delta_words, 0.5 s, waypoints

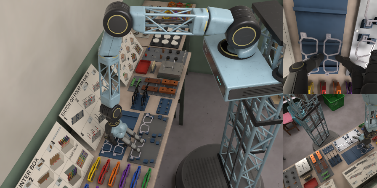R -213 1361 984, 4 100 -1, 96 -4 -28, 35, tips 0 -30 176, 30 123 158, 0 28 178, -30 123 158. Camera 1390, -5 71 71, 100 7 0

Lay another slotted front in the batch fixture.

R right 0 tipaway 0 close 24t500511499i500494505m500485498r500494505
